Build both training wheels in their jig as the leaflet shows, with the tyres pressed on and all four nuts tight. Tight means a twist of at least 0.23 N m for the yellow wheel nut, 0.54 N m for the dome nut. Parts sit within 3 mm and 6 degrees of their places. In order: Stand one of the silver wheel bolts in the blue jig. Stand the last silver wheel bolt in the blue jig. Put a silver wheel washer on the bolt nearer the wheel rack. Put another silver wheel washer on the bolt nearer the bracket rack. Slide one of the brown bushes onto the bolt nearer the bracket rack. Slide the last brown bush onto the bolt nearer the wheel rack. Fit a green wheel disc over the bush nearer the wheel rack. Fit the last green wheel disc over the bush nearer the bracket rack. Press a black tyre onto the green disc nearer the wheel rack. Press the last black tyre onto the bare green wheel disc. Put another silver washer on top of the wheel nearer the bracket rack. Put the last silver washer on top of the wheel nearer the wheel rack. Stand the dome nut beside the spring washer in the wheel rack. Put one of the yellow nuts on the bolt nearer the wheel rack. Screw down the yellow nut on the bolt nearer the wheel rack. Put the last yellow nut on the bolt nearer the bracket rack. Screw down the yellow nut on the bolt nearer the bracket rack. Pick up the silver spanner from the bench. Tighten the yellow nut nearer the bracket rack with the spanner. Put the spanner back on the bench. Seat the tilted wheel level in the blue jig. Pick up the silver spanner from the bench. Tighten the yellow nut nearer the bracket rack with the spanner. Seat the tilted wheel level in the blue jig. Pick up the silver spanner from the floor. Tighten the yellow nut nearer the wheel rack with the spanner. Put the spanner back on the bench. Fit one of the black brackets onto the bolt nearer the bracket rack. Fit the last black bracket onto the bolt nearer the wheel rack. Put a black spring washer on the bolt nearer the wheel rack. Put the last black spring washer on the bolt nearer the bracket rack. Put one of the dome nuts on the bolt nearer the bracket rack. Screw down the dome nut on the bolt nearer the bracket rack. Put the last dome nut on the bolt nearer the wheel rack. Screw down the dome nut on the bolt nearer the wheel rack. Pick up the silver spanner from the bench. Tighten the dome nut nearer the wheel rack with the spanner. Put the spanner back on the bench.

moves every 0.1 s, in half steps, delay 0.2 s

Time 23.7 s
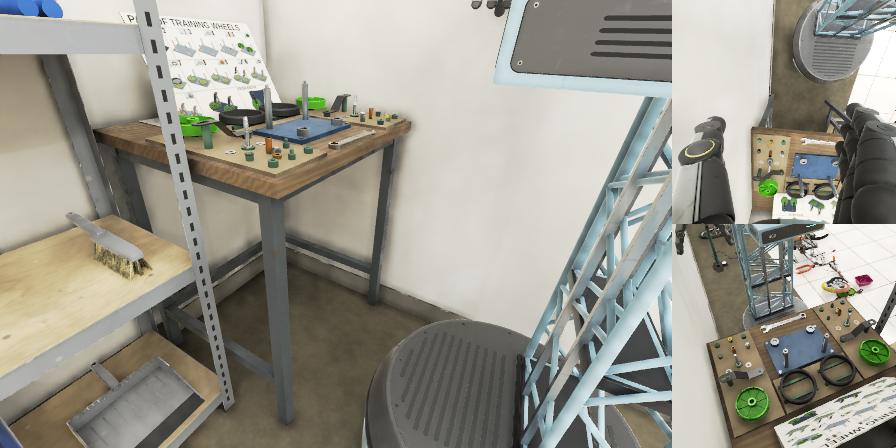C529 R592474471500600500450500413152t500408676i530590678m500590678r470590678e589334379

hold
Ri500503499r500503499
Ri500513494r500513494
Ri500520490r500520490
Ri500528482r500528482
Ri500522485r500522485
Ri500515489r500515489
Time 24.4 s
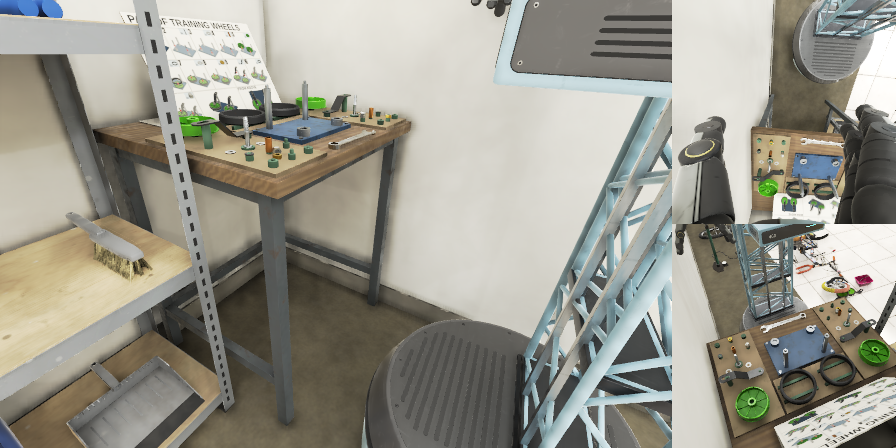C529 R592474471500600500450500413152t500408676i530609669m500590678r470609669e589334379

Ri500508494r500508494
hold
hold
R482506511t500504500m500497500
R452516527t500505500m500495500
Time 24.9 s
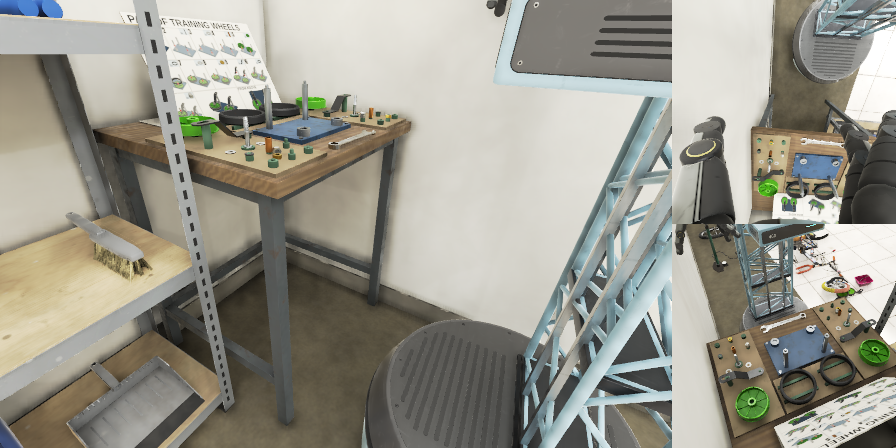C529 R592474471500600500450500413152t500407676i530624657m500590678r470624657e589334379

R431524539t500508500m500492500
R426528542t500509500m500491500
R427526540t500510500m500490500
R427524540t500509499m500490499
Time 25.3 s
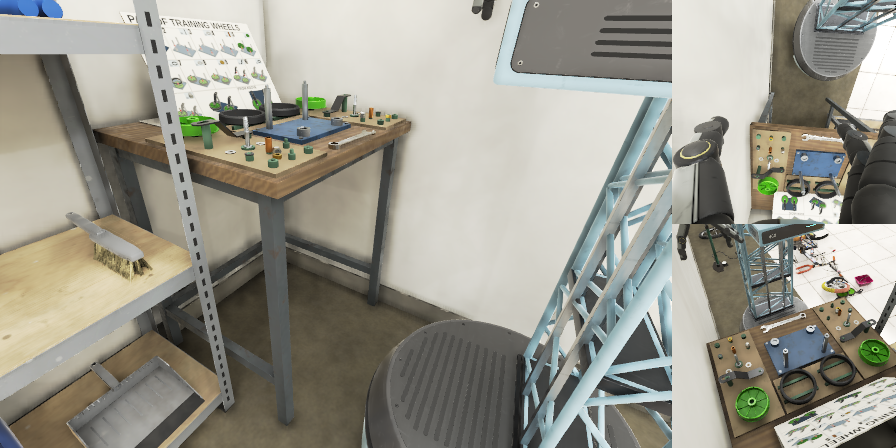C529 R582477476500600499450500413146t500414676i530625657m500583679r470625657e594335389

R427526540t500507499m500490499
R426526542t500506499m500491499
R426526542t500506500m500491500e512522574
R427526540t500507500
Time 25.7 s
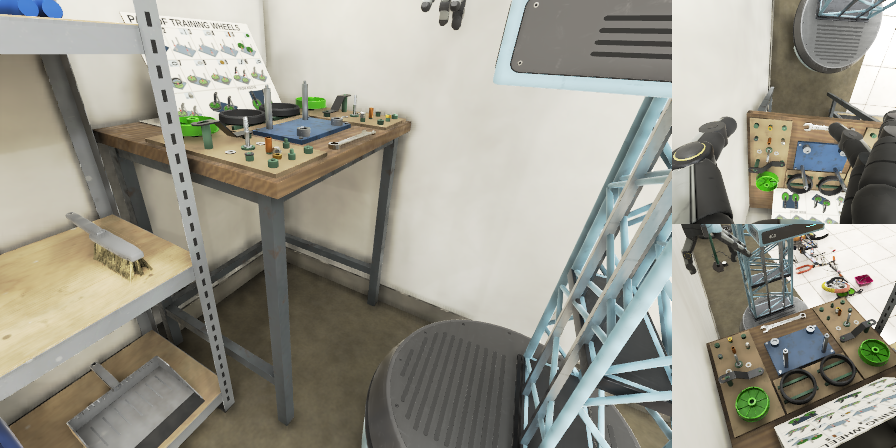C529 R567482484500600499450500413122t500424676i530625657m500570678r470625657e597339403

R429526539t500508500m500493500
R427526540t500509500m500494500
R426526542t500509500m500492500
R428526543t500508500m500491500
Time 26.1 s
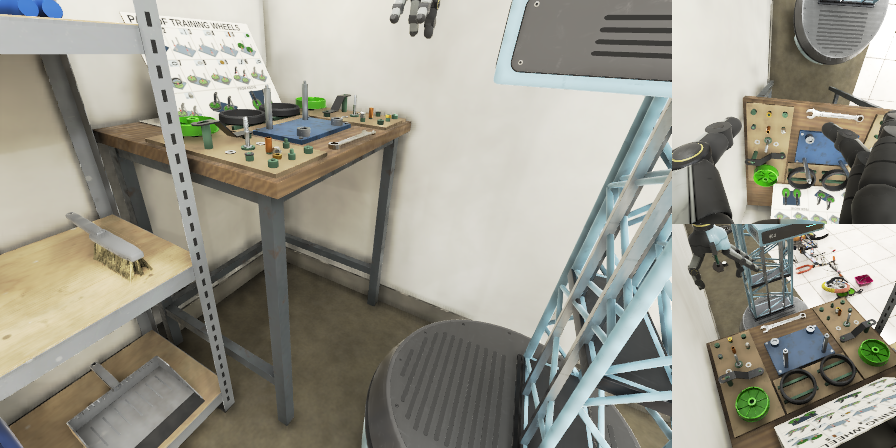C529 R552488493500600499450499413107t500432676i530625657m500562678r470625657e596344419

R426524542t500508500m500489500
R426524542t500508500m500488500
R426524542t500508500m500488500
R427526540t500508500m500488500
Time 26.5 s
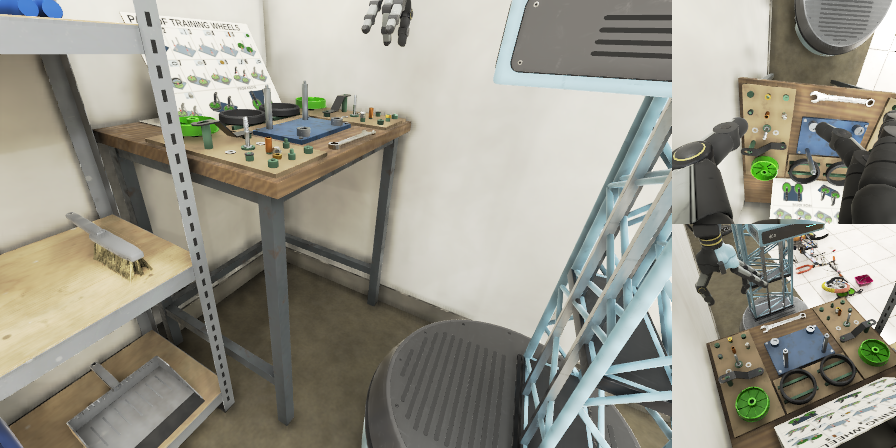C529 R537493501500600499450499413087t500440676i530625657m500551678r470625657e591351432

R445518530t500508500m500490500
R473510513t500509500m500495500
Rt500510500m500496500
R500498498t500512500m500498500
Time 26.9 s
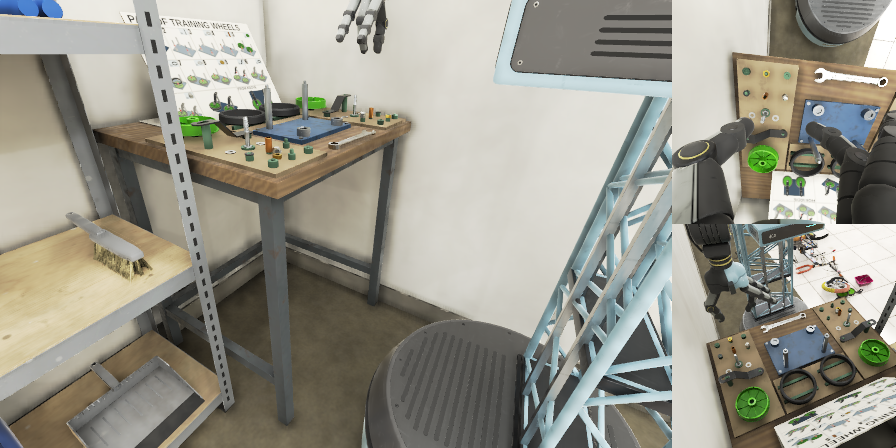C529 R525497508500600499450499413066t500449676i530625657m500538678r470625657e586357441

Rt500502499i500499501m500495499r500499501
Rt500508499i500497503m500485497r500497503
Rt500502500i500500499m500500501r500499500
Rt500501500i500501499m500502501r500500499
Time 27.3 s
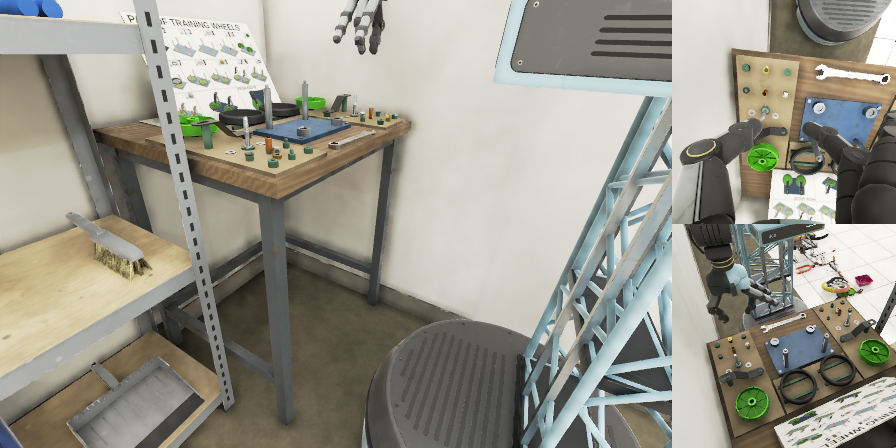C529 R524497508500600500450500413053t500458676i530625657m500534677r470625657e586357441

Rt500502501i500502498m500508502r500502498
Rt500502500
hold
Rm500501500
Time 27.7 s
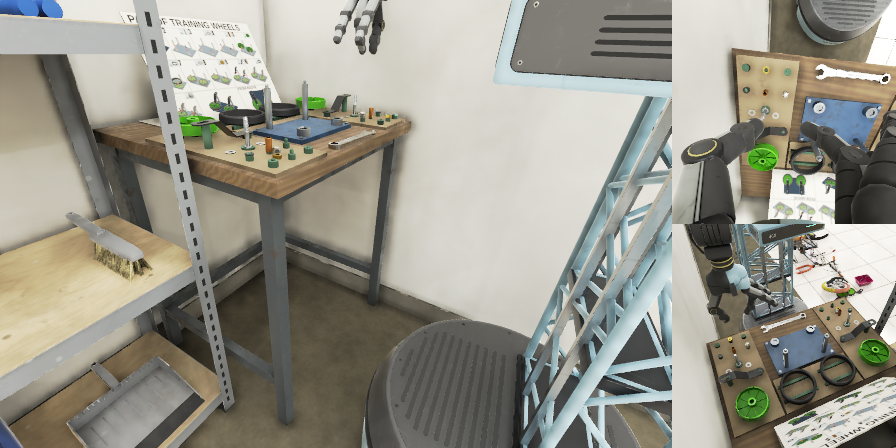C529 R524497508500600500450500413050t500461676i530625657m500534678r470624657e586357441

R498512510t500503500m500498500
R492534529i500499501m500494499r500499501
R487552544t500501500i500499500m500498500r500500501
R486558550t500503500i500499500m500497500e490550559
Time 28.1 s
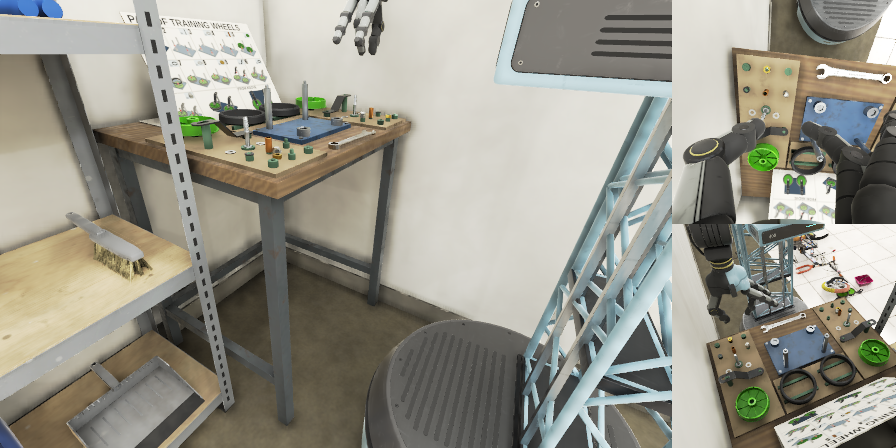C529 R524500511500600500450500413047t500463676i530625657m500534678r470625657e585359444

R486558548t500505500i500501499m500496500
R488558551m500496500
R489554545t500501500i500501500m500499500
R492544529t500505499i500497503m500492498r500499500
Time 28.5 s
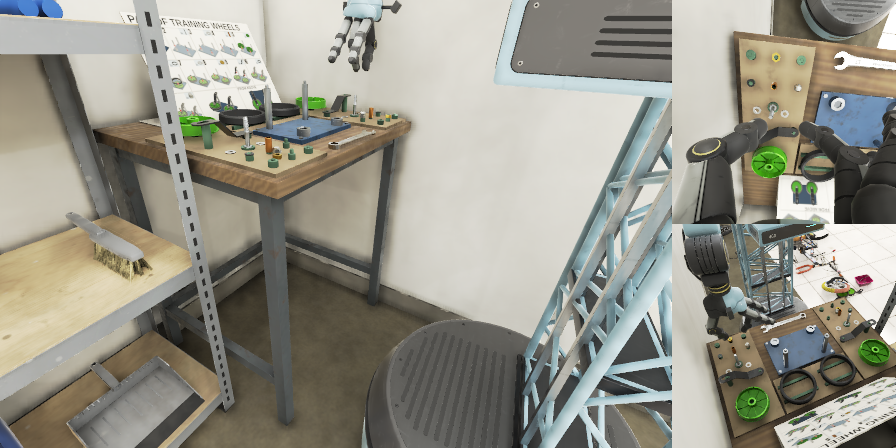C529 R521512521500600499450499413039t500467676i530625656m500529678r470624658e582370456

R495536515t500501500i500499501m500499500r500501499
R496534511t500502499m500497499
R498538512t500500501m500503501
R499542506r500504496
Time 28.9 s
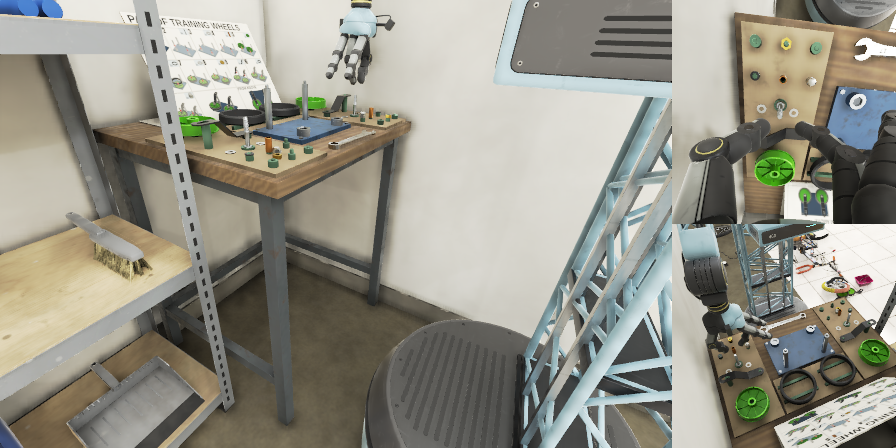C529 R519520526500600499450499413033t500469675i530624658m500526677r470621660e580376462

R500542500
R498542498
R498534500r500504496
R500518500
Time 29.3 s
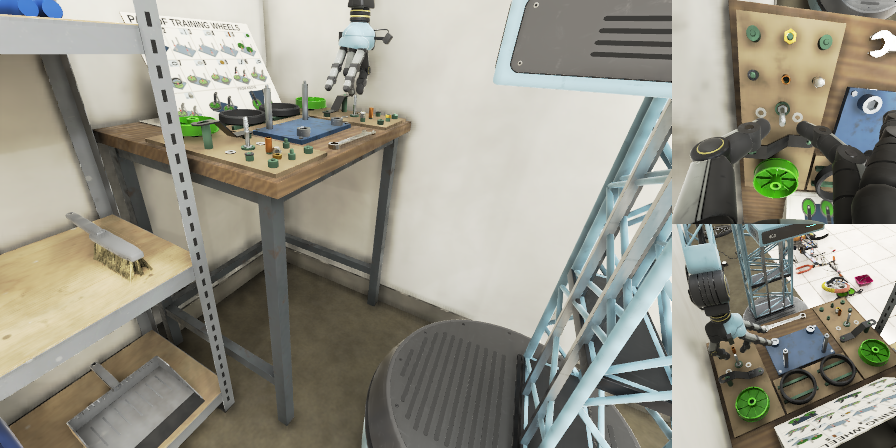C529 R519529526500600500450500413035t500469676i530624657m500528678r470621660e578381466

hold
hold
hold
R502504502t500503500m500498500r500503497
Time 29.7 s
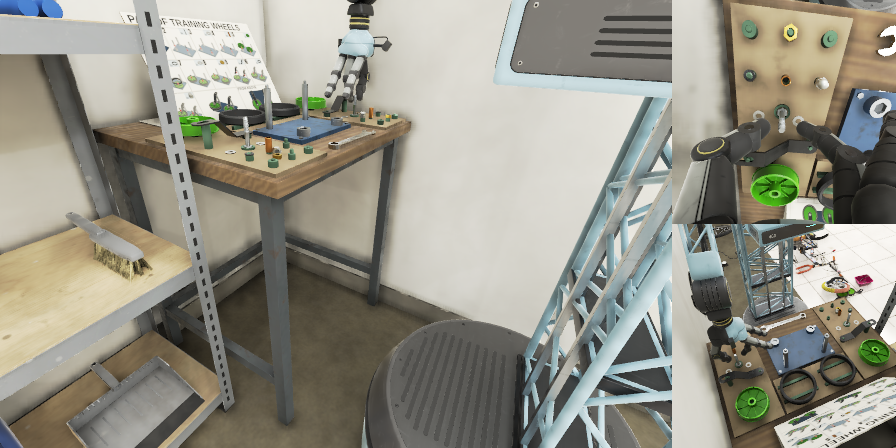C529 R519531526500600500450500413035t500469676i530624657m500528678r470621660e578382466

R504506503t500506500m500495500
R504506503
Rt500506500m500495500r500504496
Rt500506500m500495500
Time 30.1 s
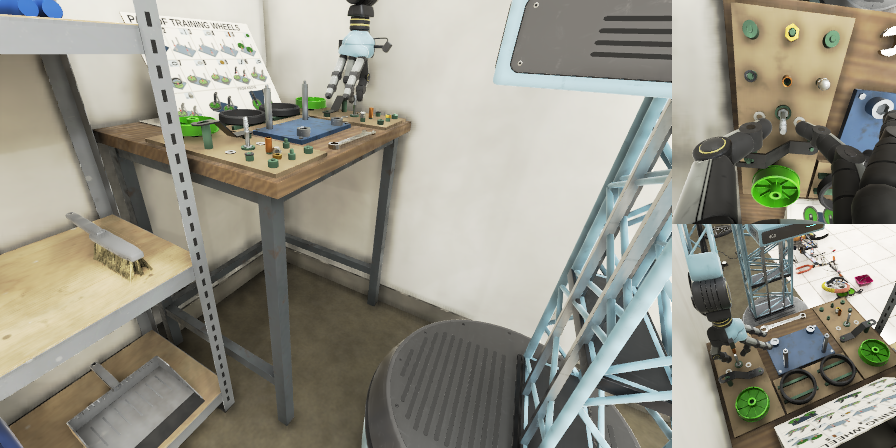C529 R520532527500600500450500413028t500473676i530624657m500524678r470620661e578383467

Rt500506500m500495500
Rt500506500m500495500
Rt500506500m500495500
Rt500506500m500495500
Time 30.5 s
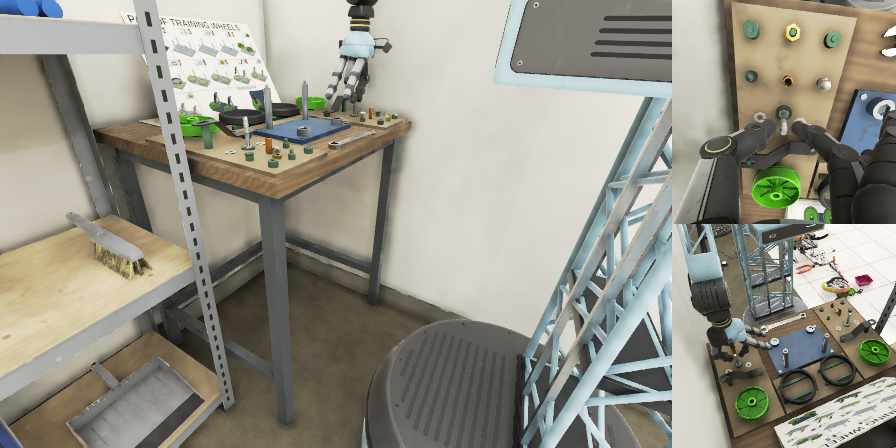C529 R520532527500600500450500413016t500480676i530624657m500519678r470620661e578383467

Rt500506500m500495500
Rt500506500m500495500
Rt500502499m500498499
Rt500506497i500497502m500490496r500503497
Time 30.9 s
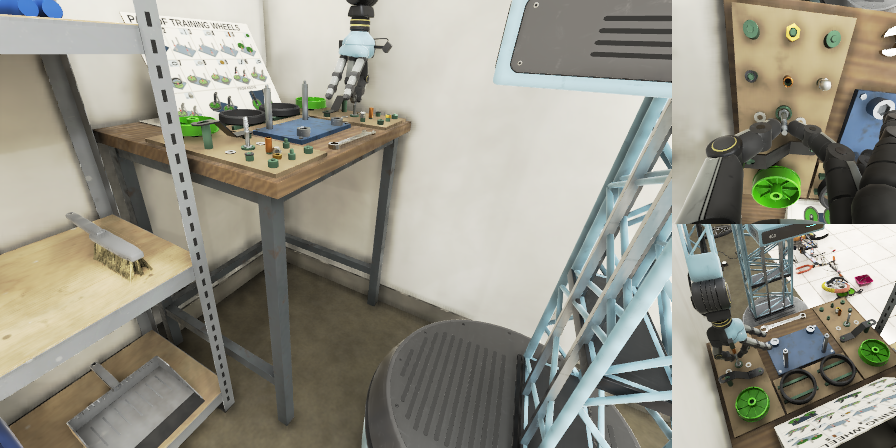C529 R520532527500600500450500413006t500485677i530624657m500515679r470620661e578383467

Rt500511495i500493506m500482492r500499501
Rt500514493i500493506m500478489r500495504
Ri500492506r500493505
Rt500514494i500492506m500478490r500493505
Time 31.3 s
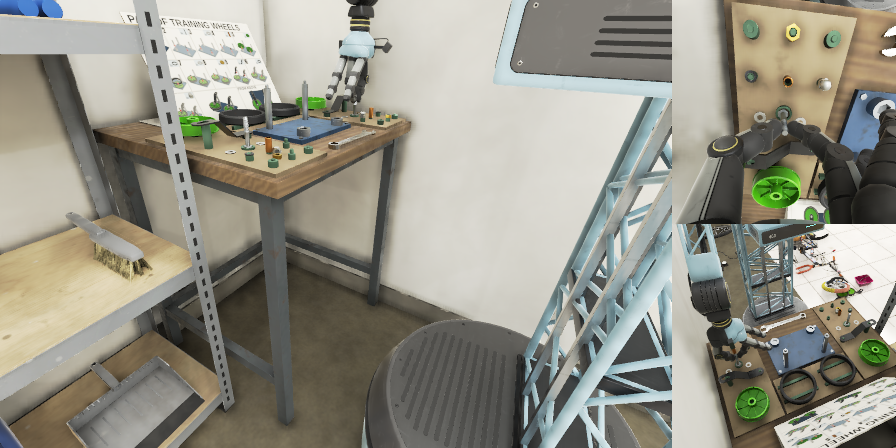C529 R520532527500600500450500413004t500486676i530619662m500513678r470618663e578383467

R500494500i500492506r500493505
R500486500i500492505r500492505
R500478498i500492505
R500476498i500492505
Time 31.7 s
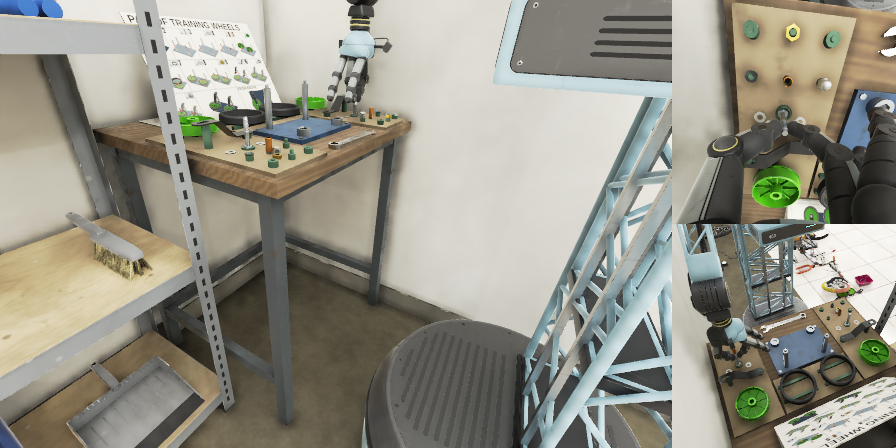C529 R520531527500600500450500413003t500486676i530610668m500513678r470609669e578382467

R497476493i500492505r500495503
R495476487i500492504r500495503
R490476478498500502500
R489478473
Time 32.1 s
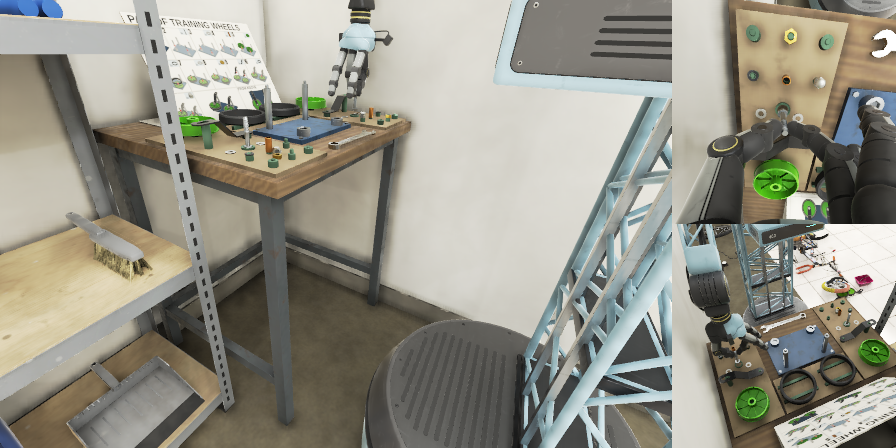C529 R519526526500600500450500413003t500486676i530600674m500513678r470602673e578379464

R485484462498500502500i500497501r500499500
R475490440498500502500
R468496418496500501500
R465498411496500501500r500498501
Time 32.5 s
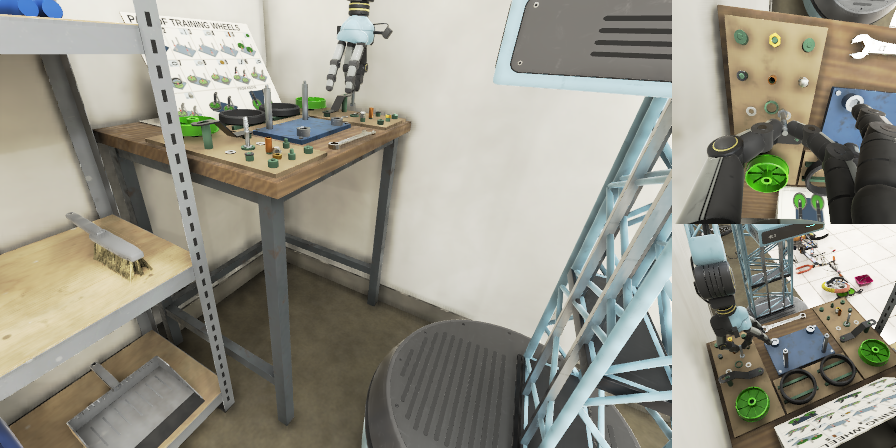C529 R516523517499600498450498413003t500486676i530596676m500513678r470599675e578374460

R465500411496500501500
R465500411496500501500r500497501
R470502425
R478506447
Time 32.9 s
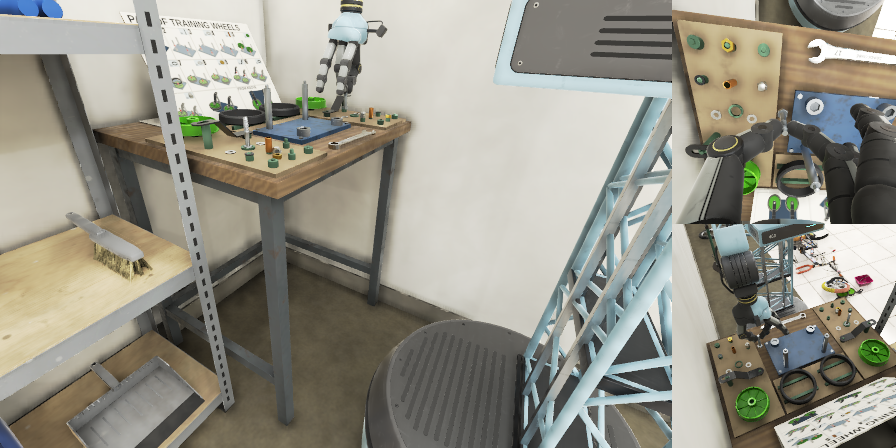C529 R509523499498600496450496414003t500486676i530595676m500513678r470597675e573369454

R486508467r500498501
R489508475
R492506480
R496504489e505502505
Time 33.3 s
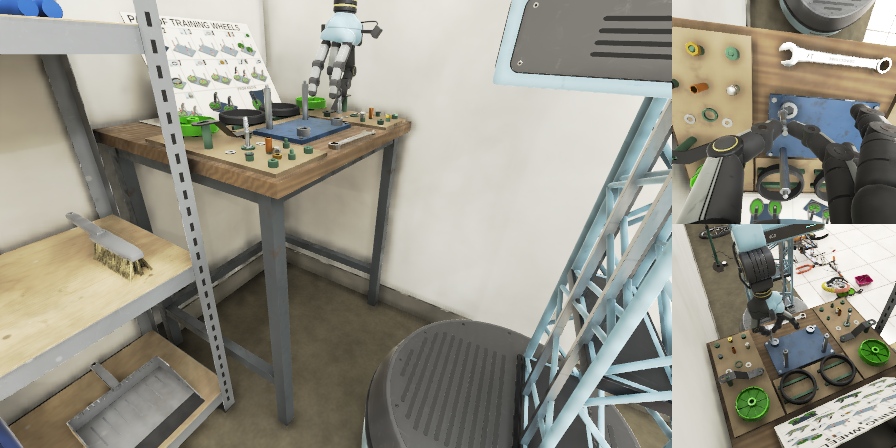C529 R505525491498600496450495414003t500486676i530595676m500513678r470595676e570368452

hold
hold
hold
hold
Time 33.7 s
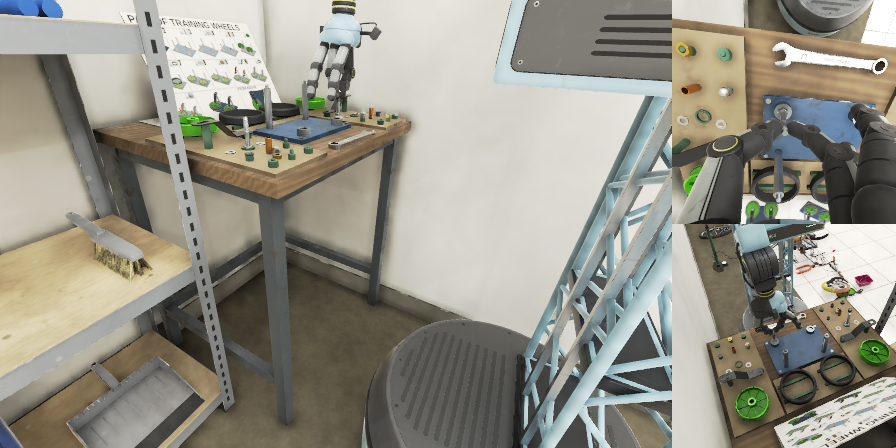C529 R505525489498600495450495414003t500486676i530595676m500513678r470595677e570368453

hold
R500502500
R498504500
R498506500
R498506500
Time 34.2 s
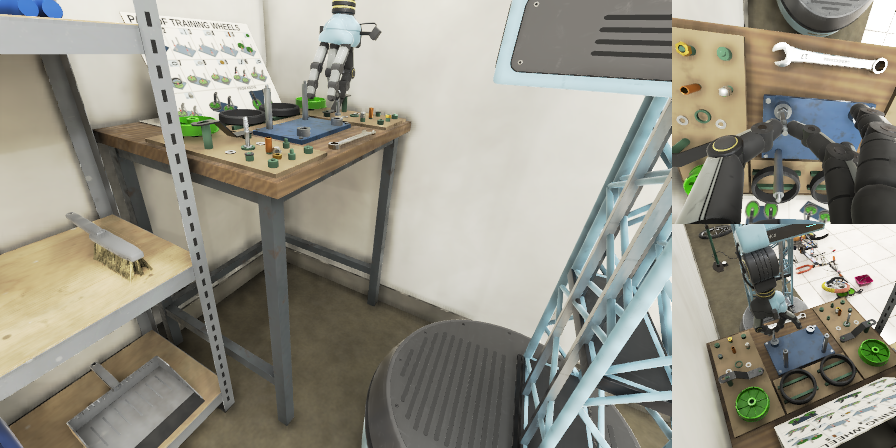C529 R505526489498600495450495414003t500486676i530595676m500513678r470595677e570368453

R500506498
R500506498
R500506500
R500506500
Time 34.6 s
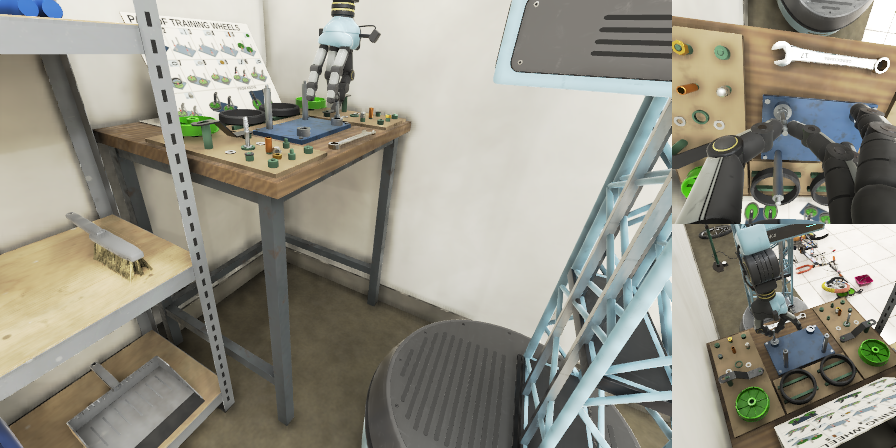C529 R505527489498600495450495414003t500486676i530595676m500513678r470595677e570369453

R500504500
hold
hold
R500502500
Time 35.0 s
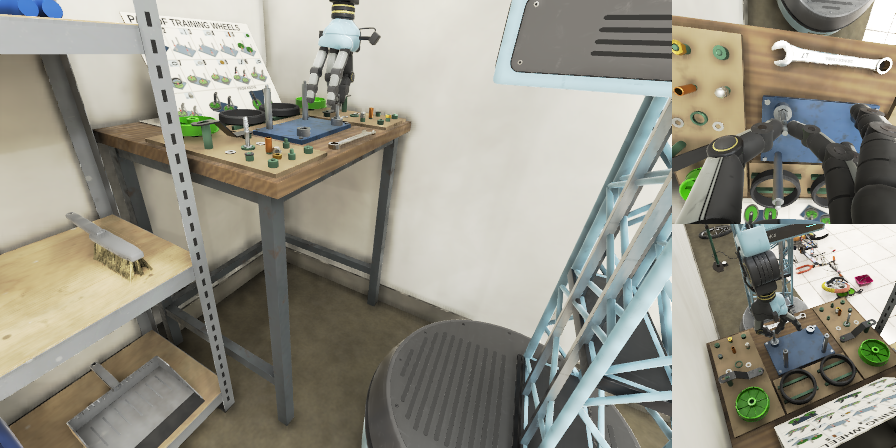C529 R505528489498600495450495414003t500486676i530595676m500513678r470595677e569369454

hold
R500502498
hold
R500500500
hold
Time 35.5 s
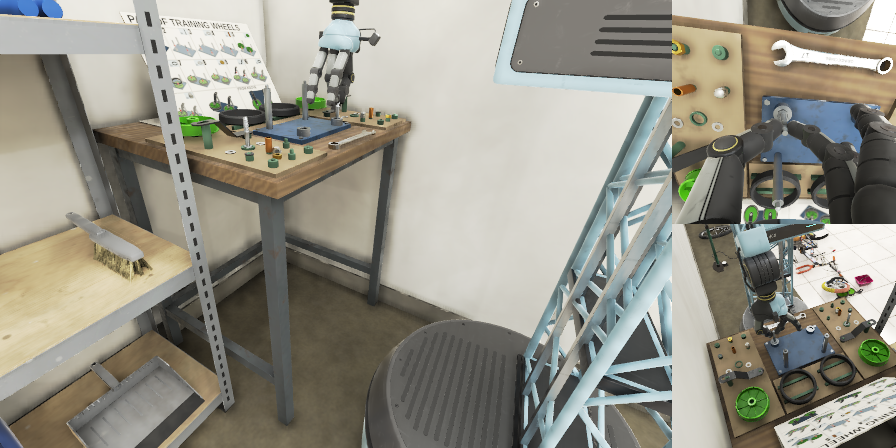C529 R505528489498600495450495414003t500486676i530595676m500513678r470595677e569370454

hold
Rt500507497m500488495
Rt500501500m500499500
Rt500499500m500501500
hold
Rt500499499m500500499
Rt500499499m500500499
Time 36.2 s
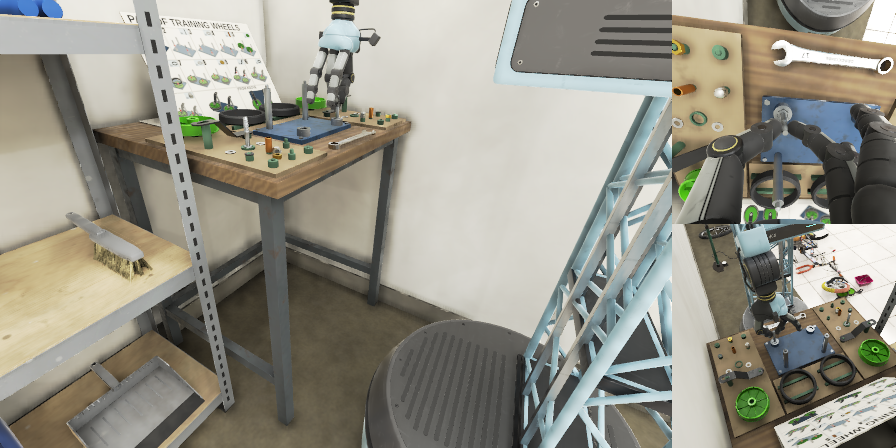C529 R505528489498600495450495414007t500485676i530595676m500515678r470595677e569370454

Rt500495500i500502499m500504500r500502499
Rt500489500i500515492m500509500r500516492
Rt500487500i500520489m500512500r500522487
Rt500490500i500520488m500508500r500522486
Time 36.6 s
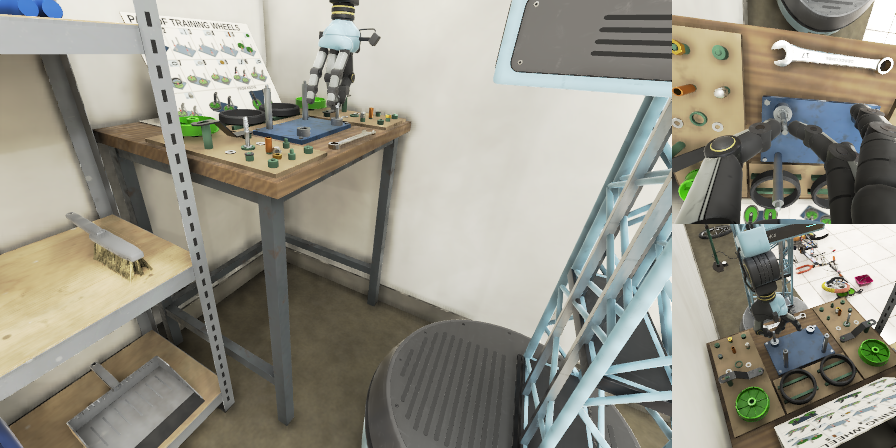C529 R505528489498600495450495414011t500482676i530596676m500517678r470595676e569370454

Rt500495500i500516489r500515488
Ri500510492r500510492
R500490500i500507494
R500472498r500505496
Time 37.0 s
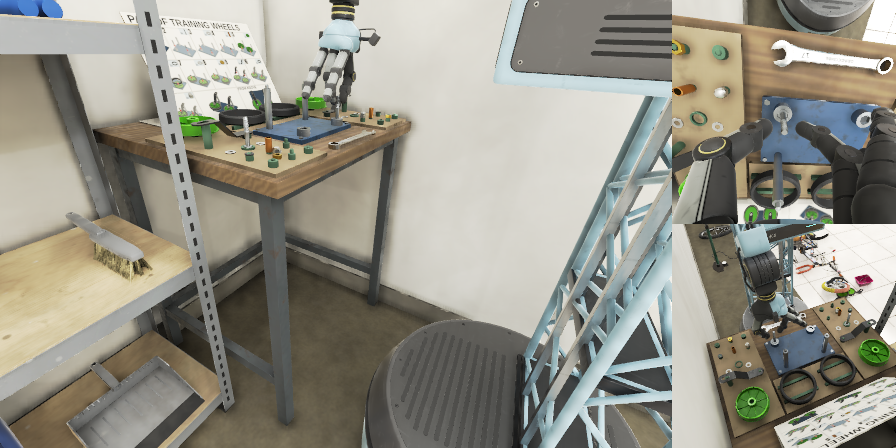C529 R505528489498600495450495414031t500472676i530620661m500526678r470620661e569370454

R500458498
R500452500r500502498
R500464502
R498480500
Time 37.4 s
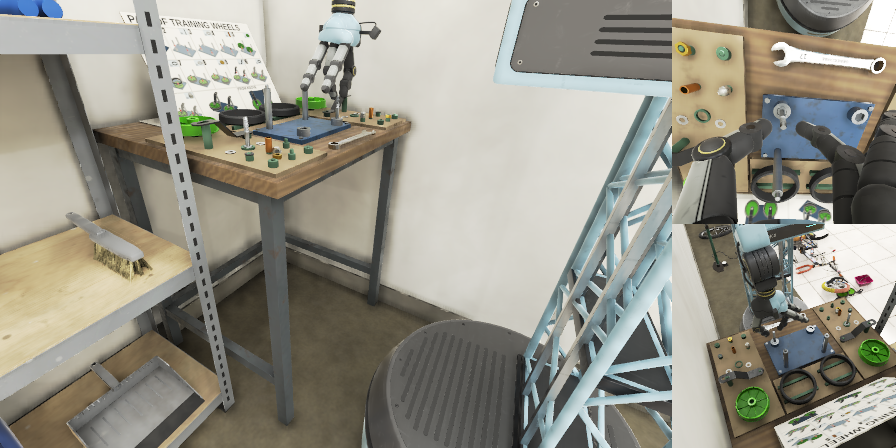C529 R505522489498600496450495414031t500472676i530624658m500526678r470623659e571366450

Rr500503497
R500500500
hold
hold
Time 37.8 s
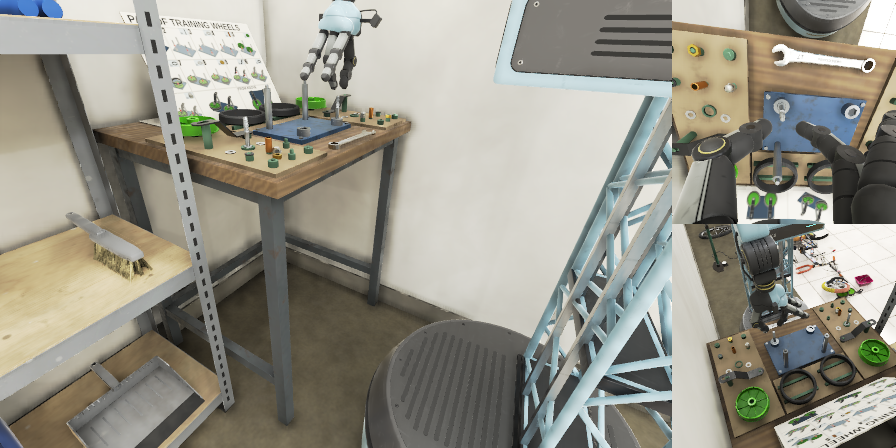C529 R504519489498600496450495414031t500472676i530624657m500526678r470622659e572365449

hold
R484494480500496500500
R469486463500492500500
R459480451500490500500
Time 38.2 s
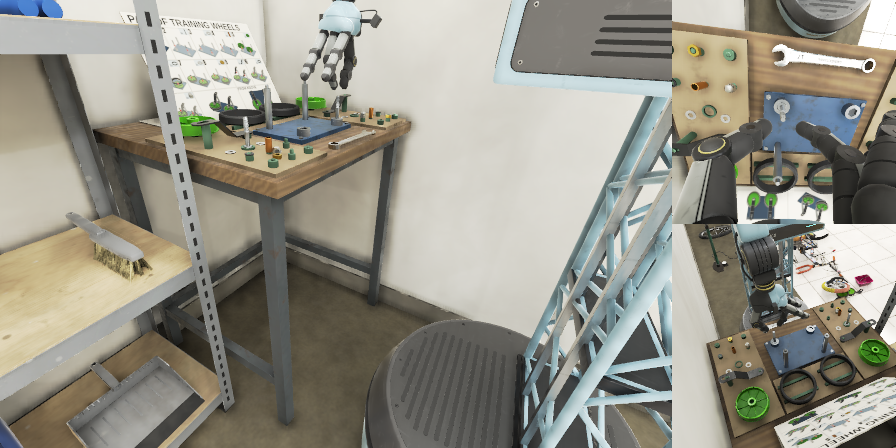C529 R504519489498600495450495414031t500472676i530624657m500526678r470622659e572364449

R459482449500490500500
R457488442500486500500
R448496432500482500500
R443500429500480500500
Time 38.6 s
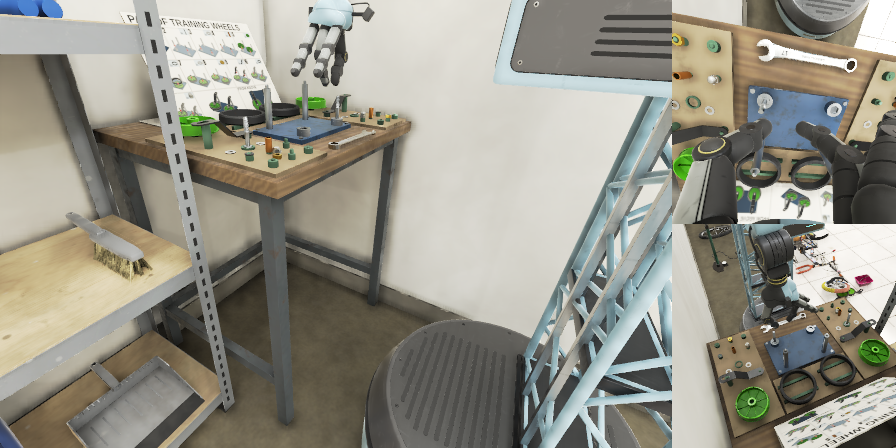C529 R497515479498600495456495410031t500472676i530624657m500526678r470622659e567361444

R443500429500480502500
R445500428500480502500
R446500426498480500500
R445500428498480500500
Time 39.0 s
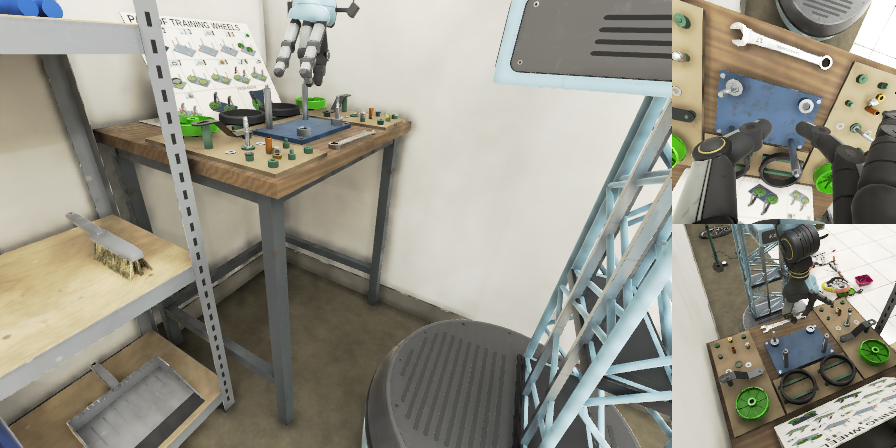C529 R485515465498600495469495405031t500472676i530624657m500526678r470622659e560361441

R445498430500482500500
R445498428500482500500
R443498427500480500500
R443500427500480500500
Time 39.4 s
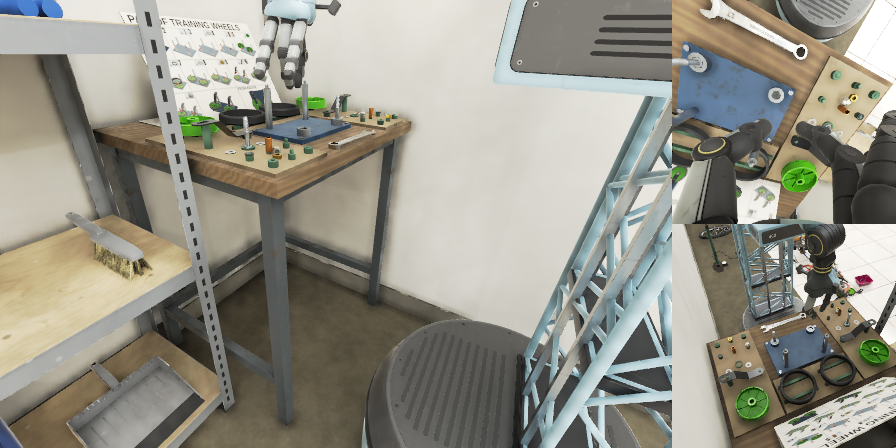C529 R474515450499600495482495402031t500472676i530624657m500526678r470622659e552361438

R447502430500482502500
R451514437500486502500
R459528449498492500500
R462538454498494500500
